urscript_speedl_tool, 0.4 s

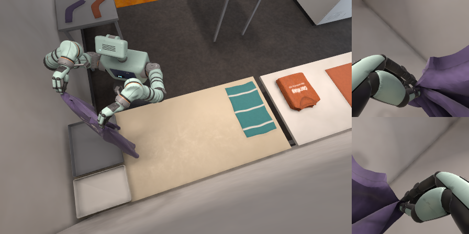R -505 698 375, -17 70 -69, -16 -71 -68, 0, tips 16 38 103, 19 49 106, 5 41 103. L -294 698 218, -44 70 -56, 43 71 55, 0, tips 13 -36 103, 18 -49 106, 2 -47 105. Base. Camera 1430, 2 94 34, 100 -3 0

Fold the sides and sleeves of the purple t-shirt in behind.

speedl(in_tool([-0.003, 0.001, 0.000, 0.00, 0.00, 0.00]), a=5) # right
rq_move(255) # right
set_thumb([0.000, 0.000, 0.000]) # right
set_index([0.000, 0.000, 0.000]) # right
set_middle([0.000, 0.000, 0.000]) # right
speedl(in_tool([0.001, -0.001, 0.002, 0.00, 0.00, 0.00]), a=5) # left
rq_move(255) # left
set_thumb([0.000, 0.000, 0.000]) # left
set_index([0.000, 0.000, 0.000]) # left
set_middle([0.000, 0.000, 0.000]) # left
set_base([-0.110, 0.144, -0.051])
